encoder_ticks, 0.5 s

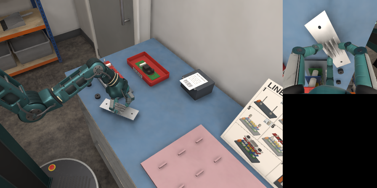R joints -35 10 97 -20 -73 -149, 441 209 40, 0 0 -100, -100 -7 0, 48, tips 0 -31 151, 31 18 153, -27 15 152. Torso joints 782. Base. Camera 544 -406 790, 0 67 -74, 100 -1 -1
1649,2163,3155,1816,1220,355,48,0,-31,151,31,18,153,-27,15,152,782,0,0,2048

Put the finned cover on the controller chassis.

1628,2190,3214,1798,1125,363,30,0,-22,149,12,7,146,-13,7,146,782,0,0,2048
